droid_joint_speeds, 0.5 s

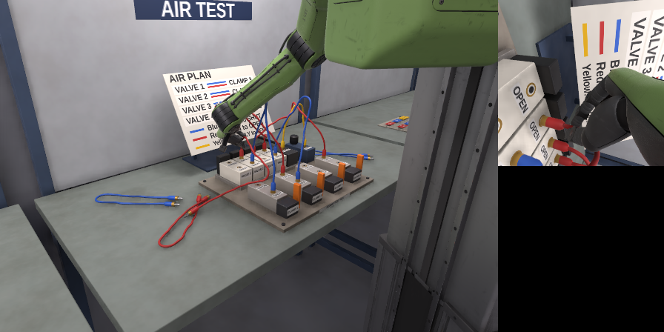R joints -33 56 78 -72 58, 123 -689 980, -69 -41 -60, 54 -84 -5, 0, tips 22 38 125, 21 56 125, 6 33 91, -11 42 110. Torso joints 936. Base. Camera 321 382 1361, -19 -90 -39, -98 21 0

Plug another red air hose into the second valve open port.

[0.00, 0.00, 0.00, 0.00, 0.00, 1.00, 0.000, 0.000, 0.000, 0.000, 0.000, 0.000, 0.000, 0.000, 0.000, 0.000, 0.000, 0.000, 0.005, 0.000, 0.000, 0.000]
